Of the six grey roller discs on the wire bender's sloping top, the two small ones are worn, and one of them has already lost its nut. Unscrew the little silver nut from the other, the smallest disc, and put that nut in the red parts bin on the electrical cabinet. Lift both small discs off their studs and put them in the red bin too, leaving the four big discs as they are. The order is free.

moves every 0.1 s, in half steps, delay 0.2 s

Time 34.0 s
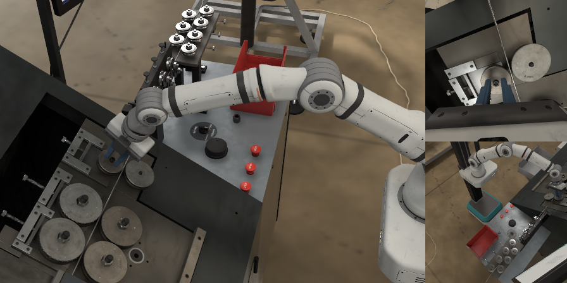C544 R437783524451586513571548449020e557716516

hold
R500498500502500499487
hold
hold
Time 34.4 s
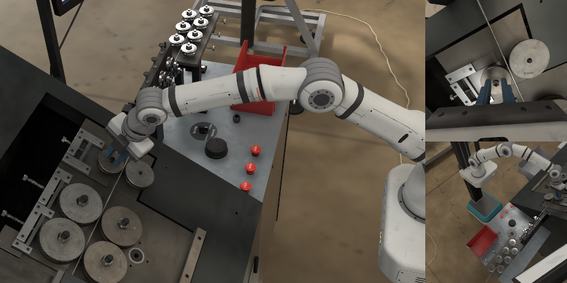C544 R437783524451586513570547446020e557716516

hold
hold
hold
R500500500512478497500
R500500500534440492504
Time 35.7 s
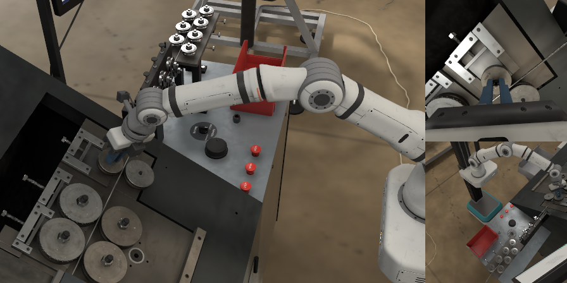C544 R437783524451586513559522578012e558716516

R500498500557402485500
R500498500557402487500
R500498500557400487500
R500498500557400485500
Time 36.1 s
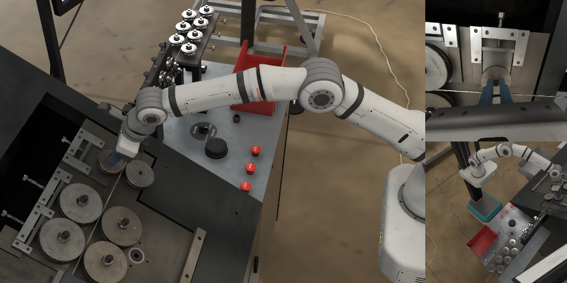C544 R437783524451586513493481598012e558716516

R500498500557402485500
R500498500555402487500
R500498500555402487500
R500500500557402485500
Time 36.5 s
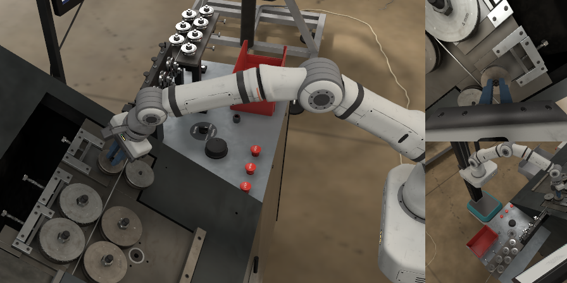C544 R437783524451586513430453554012e558716516

R500500500557400485500
R500500500555400486500
R500500500555402487500
R500500500557402487500
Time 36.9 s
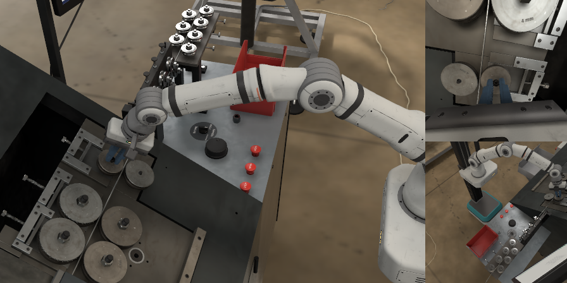C544 R437783524451586513416458465012e557716517

R500500500557400485500
R500500500557400485500
R502500499551410487500
R500500500541428489500
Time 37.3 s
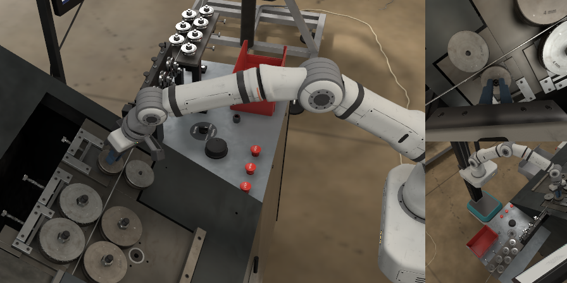C544 R437783524451586513462492408012e557716516

R500500500526454494500
R500500500512478497500
hold
hold
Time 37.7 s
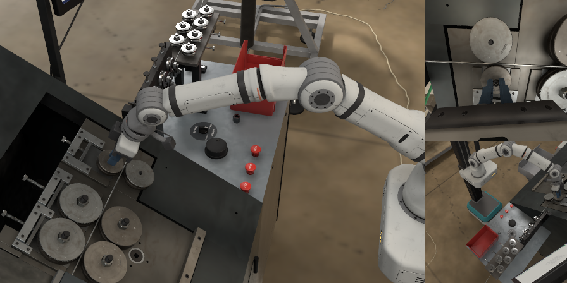C544 R437783524451586513490509401012e558716516

R500500500500500500514
R500500500500500500508
hold
hold
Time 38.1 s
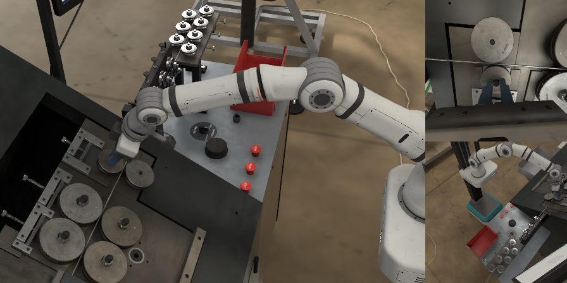C544 R437783524451586513490509401025e558716516

R502498499498504501500
R502498499486524504500
R500498500473548507500
R501500502459572511500
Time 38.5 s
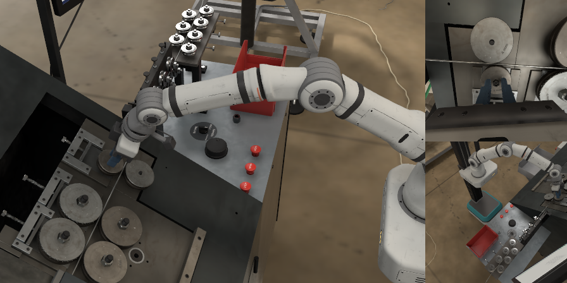C544 R437783524451586513483505402020e558715516

R501500502449588513500
R500498500445596513500
R500498500445598513500
R502500499445598514500
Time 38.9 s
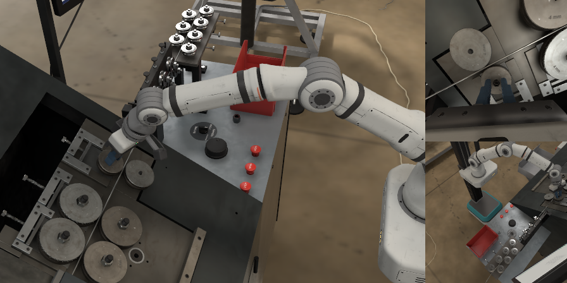C544 R437783524451586513432472432020e558716517

R502500499443600515500
R502498499443600515500
R500500500443598515500
R500500500445598514500
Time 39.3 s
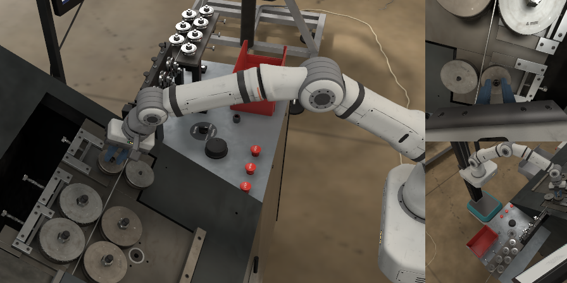C544 R437783524451586513416449518020e558715516

R500498500445598513500
R500498500443598513500
R500500500443600515500
R500500500443600515500
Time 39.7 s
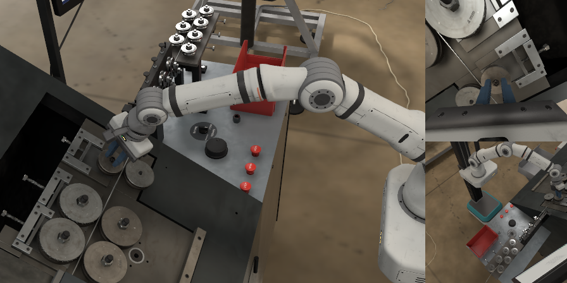C544 R437783524451586513460465584020e558716516

R502500499443598515500
R500500500443598513500
R500498500443598513500
R500498500445598514500
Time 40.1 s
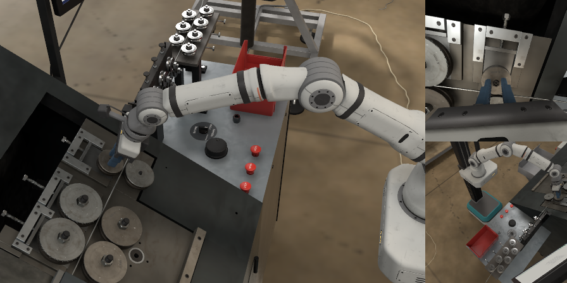C544 R437783524451586513530503595020e558716516

R502500499447596514500
R502500499455578512500
R500500500469554509500
R501500502483528505500
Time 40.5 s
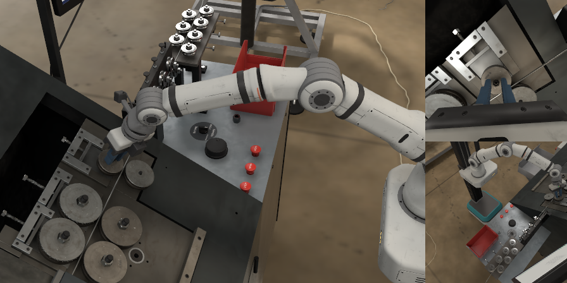C544 R437783524451586513574533558020e558715516

R500498500494510500500
hold
R500500500500500500487
hold
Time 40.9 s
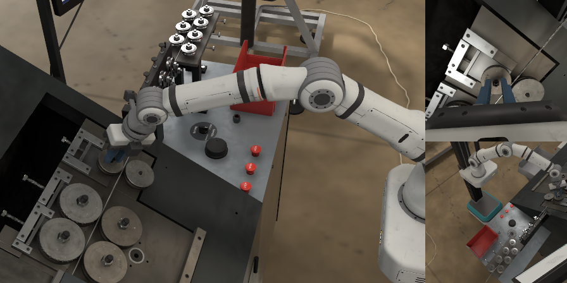C544 R437783524451586513580538545020e557716516

hold
hold
hold
hold
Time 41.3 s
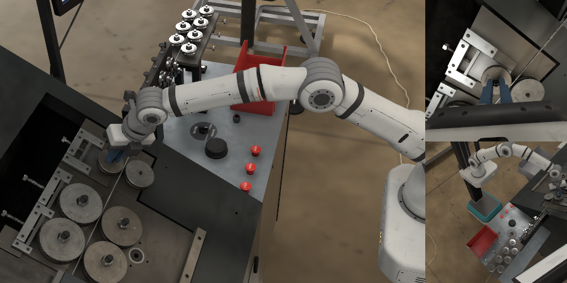C544 R437783524451586513580539545012e558716517

R502498499502496499500
R502498499514478496500
R502498499527454493504
R502498499541428489500
R502498499551410487500
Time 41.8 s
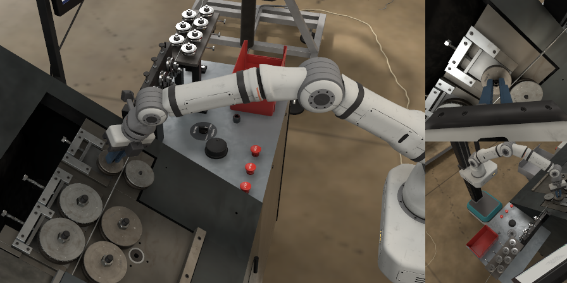C544 R437783524451586513572531561012e558716516

R502498499555404486500
R502496499555402486500
R502496499557402485500
R504496498557400487500
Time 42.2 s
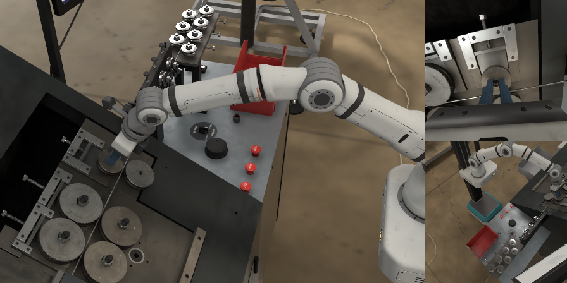C544 R437783524451586513517495598012e558716516

R504496500557400487500
R504496500555402486500
R504496500557402485500
R504494500557402485500
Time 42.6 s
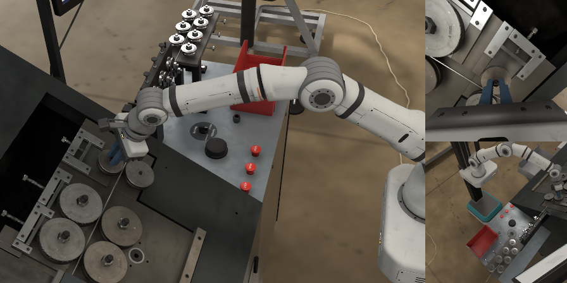C544 R437783524451586513441456568012e558715516

R504494500557402485500
R504494500557402485500
R504494500557402487500
R504494500555400486500
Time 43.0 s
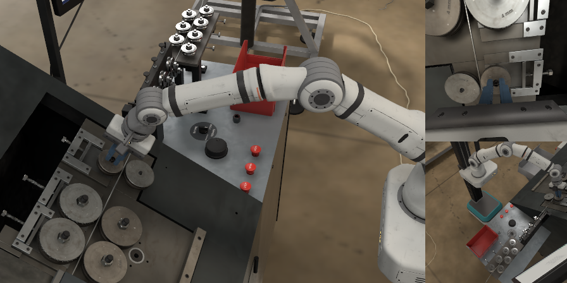C544 R437783524451586513413452492012e558715516

R504492500555400486500
R504492500557402485500
R504492500557402487500
R504492500554404488500
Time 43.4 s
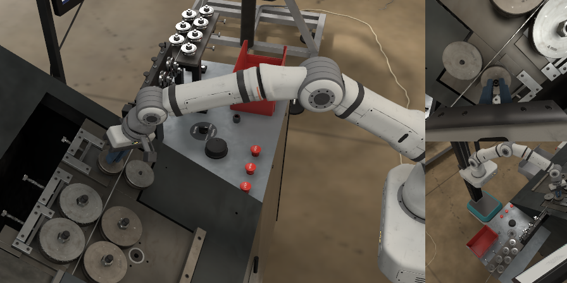C544 R437783524452587513436475428012e558715516

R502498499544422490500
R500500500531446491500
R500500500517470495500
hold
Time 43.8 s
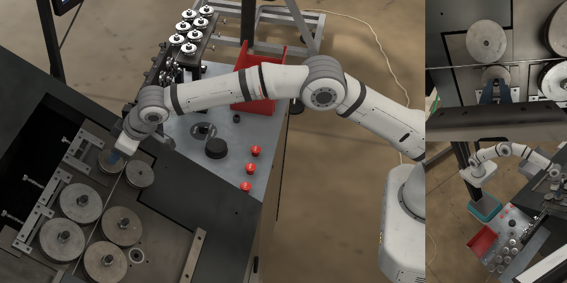C544 R438782524451586513488508401012e558714516

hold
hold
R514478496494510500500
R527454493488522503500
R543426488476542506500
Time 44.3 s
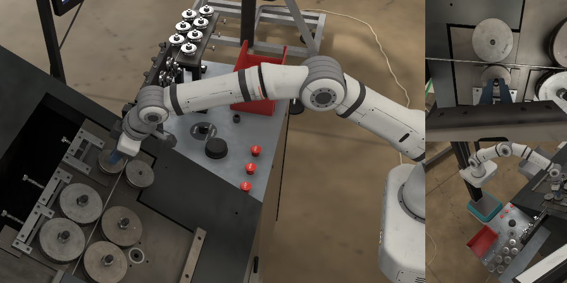C544 R438781524451586513487507401012e559713516

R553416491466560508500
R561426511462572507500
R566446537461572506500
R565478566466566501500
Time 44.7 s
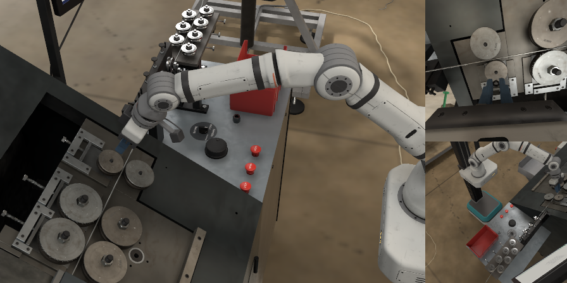C544 R449765523452586513450486414013e570701516

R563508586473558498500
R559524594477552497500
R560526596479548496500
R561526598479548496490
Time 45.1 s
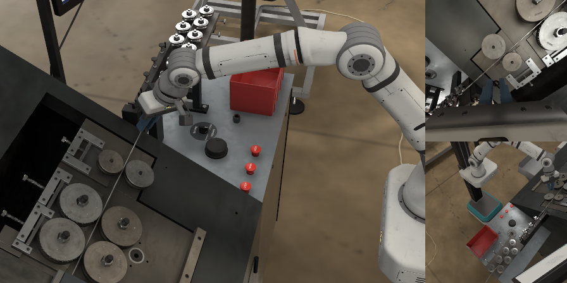C544 R461764537456589515422471444013e578693522

R560528596478548494500
R559526594478548494500
R559526594479548496500
R560526596479548496504
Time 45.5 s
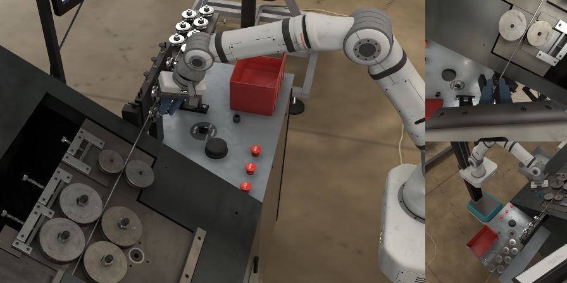C544 R475770560465593513407467485012e583691531

R560526596479548496500
R559526594479548496500
R559526594479548496500
R559526594483548496500
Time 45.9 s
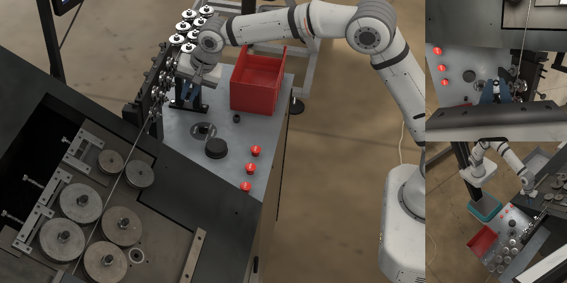C544 R487776580472595510407470523012e586691540

R560526596485550495500
R560526596489550494500
R558524597491552493500
R560526596491552493500
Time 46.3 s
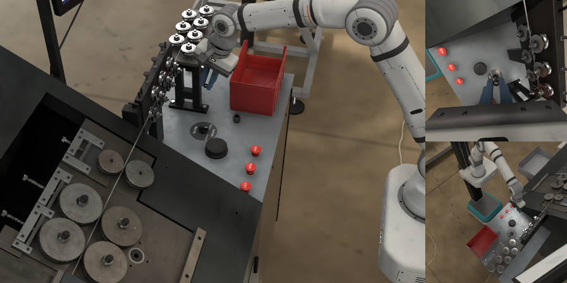C544 R500781600478597508422477558012e588693549

R560526596491552493500
R560526596492552492500
R560526596492552492500
R560526596492552492500
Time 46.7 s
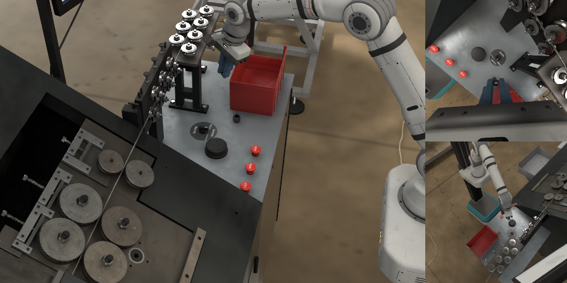C544 R511786618485598508445485582012e589698560

R560524596491552493500
R559526594491550493500
R559526594492550492500
R559526592492550492500
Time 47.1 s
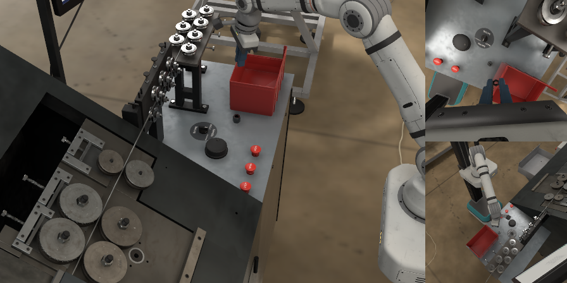C544 R524791638492600506479493598012e590706572

R557524589492550492500
R546520572493540494500
R532512550497528497500
R516506523499514498500
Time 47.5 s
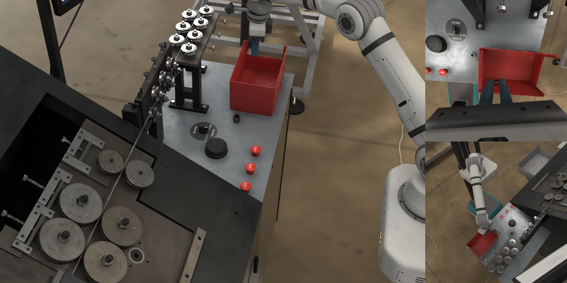C544 R537797659500600500518500598012e591719585

R505500507
hold
hold
R506520498
